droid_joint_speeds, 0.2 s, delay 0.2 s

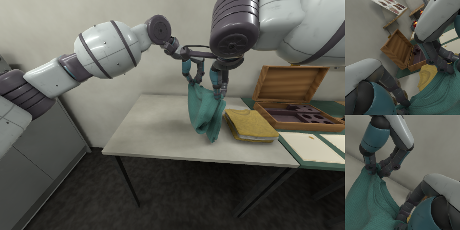R joints 158 44 -102 125 69 -97 92, 686 -150 255, 11 -18 -98, 94 -30 16, 0, tips 25 50 153, 30 72 154, 5 59 153. L joints 127 32 -71 93 94 -60 -5, 804 -68 259, 12 -18 -98, -39 89 -22, 0, tips 23 -51 151, 32 -70 155, 6 -66 153. Torso joints 277. Base. Head 3 35. Camera 267 5 443, 82 4 -58, 5 -100 0

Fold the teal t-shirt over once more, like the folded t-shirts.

[-0.16, 0.47, 0.31, 0.17, -0.08, 0.24, -0.72, 1.00, 0.000, 0.000, 0.000, 0.000, 0.000, 0.000, 0.000, 0.000, 0.000, 0.17, -0.03, -0.12, 0.37, -0.62, -0.05, 1.10, 1.00, 0.000, 0.000, 0.000, 0.000, 0.000, 0.000, 0.000, 0.000, 0.000, -0.005, 0.000, 0.000, 0.00, 0.00, 0.00]
